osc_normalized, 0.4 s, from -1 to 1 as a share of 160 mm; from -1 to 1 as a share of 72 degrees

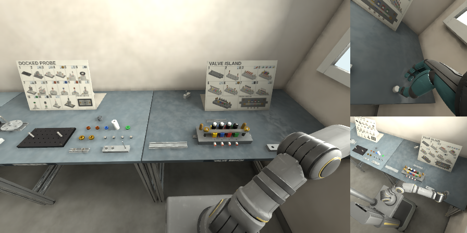R 335 -507 56, 1 1 -100, 86 -51 0, 27, tips 12 20 105, 18 59 105, 4 59 106. Base. Camera 21 155 551, 72 -2 -69, -3 -100 0

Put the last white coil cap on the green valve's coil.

[-0.006, 0.001, 0.002, 0.000, 0.000, 0.000, 0.34, 0.000, 0.000, 0.000, 0.000, 0.000, 0.000, 0.000, 0.000, 0.000, 0.000, 0.000, 0.000]
